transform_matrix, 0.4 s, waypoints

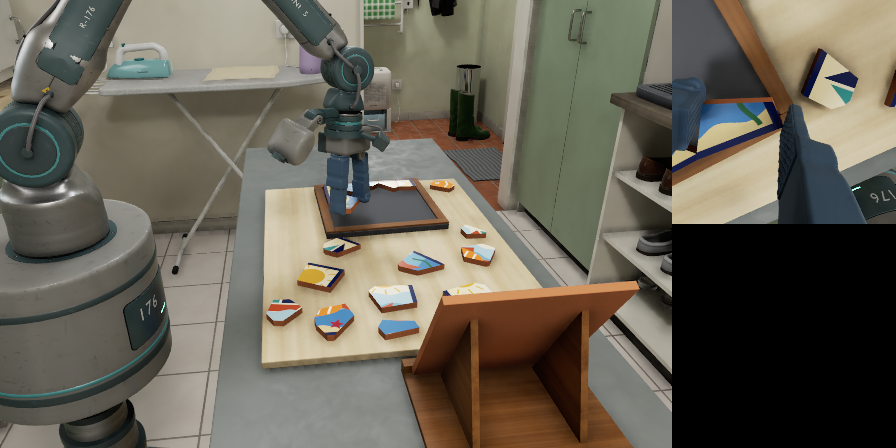R 485 160 930, -6 -12 -99, -49 -86 14, 62. Base. Camera 599 -777 1355, -11 89 -44, 99 12 -2
matrix: 0.871 -0.487 -0.058 0.485 -0.491 -0.863 -0.123 0.160 0.010 0.135 -0.991 0.930; gripper: 0.062
base: 0.000 0.000 0.000

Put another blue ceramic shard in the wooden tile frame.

matrix: 0.924 -0.379 -0.044 0.479 -0.382 -0.915 -0.128 0.161 0.008 0.135 -0.991 0.923; gripper: 0.057
